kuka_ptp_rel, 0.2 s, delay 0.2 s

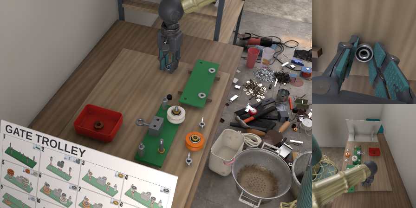R joints 124 40 49 101 -66 -70 -41, 758 -219 32, -1 0 -100, 100 -1 -1, 29. Torso joints 412. Camera 287 699 875, 35 -61 -72, -86 -50 1

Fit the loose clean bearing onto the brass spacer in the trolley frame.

PTP_REL {A1 1.69, A2 -1.52, A3 1.12, A4 1.22, A5 1.72, A6 -0.91, A7 2.77}
GRIP(8.5)
SET_torso({t1 -1.2})
